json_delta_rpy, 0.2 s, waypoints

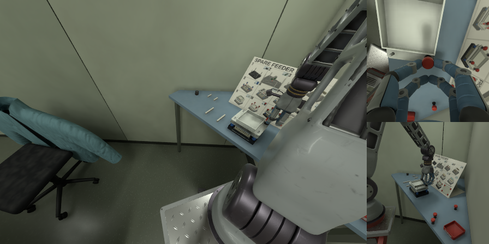R 558 -362 112, 0 0 -100, 55 -83 0, 19, tips 18 -17 146, 18 18 146, -18 7 142, -18 -5 143. Base. Camera 307 166 527, 66 -21 -73, -30 -95 0

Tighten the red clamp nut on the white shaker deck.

{"arm": {"position": {"x": -1.4, "y": 8.8, "z": 1.0}, "rotation": {"roll": 0.0, "pitch": 0.0, "yaw": -29.0}, "grip": 0.04, "thumb": {"thumb_x": 0.2, "thumb_y": 12.7, "thumb_z": -5.0}, "index": {"index_x": 0.0, "index_y": -17.4, "index_z": -7.0}, "middle": {"middle_x": 0.0, "middle_y": -5.2, "middle_z": -2.3}, "ring": {"ring_x": 0.0, "ring_y": 5.2, "ring_z": -2.3}}}
